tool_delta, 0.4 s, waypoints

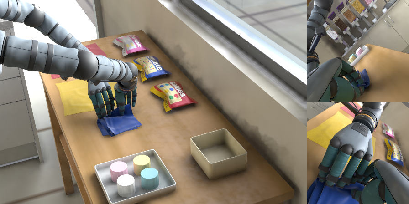R -167 918 1455, -5 100 -4, -18 3 98, 3, tips 16 37 124, 21 55 126, 4 54 125, -13 55 122, -28 57 109. L -237 918 1433, 21 84 -50, -15 53 83, 1, tips 15 -40 124, 21 -56 125, 4 -54 125, -13 -54 122, -27 -55 109. Camera 940, -3 52 85, 100 6 0

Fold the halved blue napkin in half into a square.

R500502492500500500517t499493501i500509500m500510500r500509500l500509500 L499498491498500500518t500509500i500495500m500492500r500491500l500492500
